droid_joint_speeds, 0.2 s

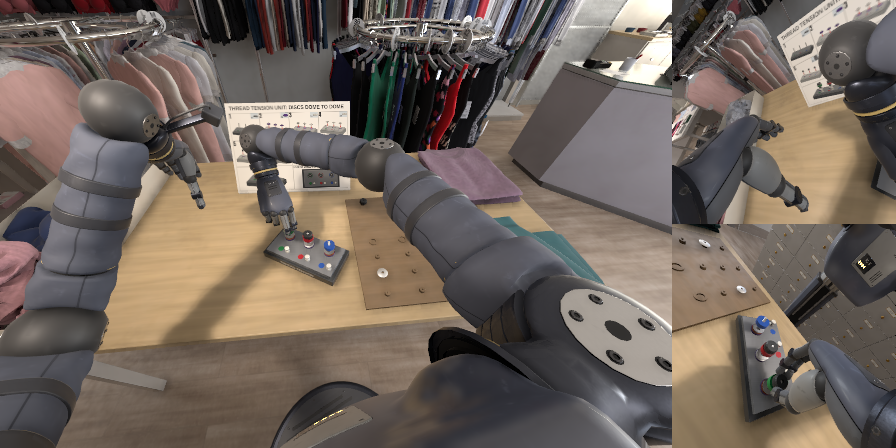R joints 86 13 -93 50 115 -112 -137, 550 -115 91, 0 1 -100, -100 5 0, 18, tips 16 31 124, 23 64 125, 6 64 124, -11 43 56, -22 41 51. L joints 66 7 -38 92 24 -111 41, 610 47 237, 0 0 -100, -100 0 0, 96, tips 15 12 123, 21 -106 124, 4 -106 125, -13 -107 122, -28 -104 102. Torso joints 658. Base. Camera 121 -37 548, 59 -32 -74, -47 -88 0

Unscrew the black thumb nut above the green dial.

[0.08, -0.14, -0.13, -0.06, -0.14, -0.16, -0.52, 0.97, -0.001, -0.007, 0.000, 0.003, 0.009, 0.001, 0.000, 0.000, 0.000, 0.000, 0.000, 0.000, 0.000, 0.000, 0.000, 0.04, -0.01, 0.01, -0.03, 0.01, -0.01, -0.01, 0.00, 0.000, 0.000, 0.000, 0.000, 0.000, 0.000, 0.000, 0.000, 0.000, 0.000, 0.000, 0.000, 0.000, 0.000, 0.000, -0.017, 0.000, 0.000, 0.00]
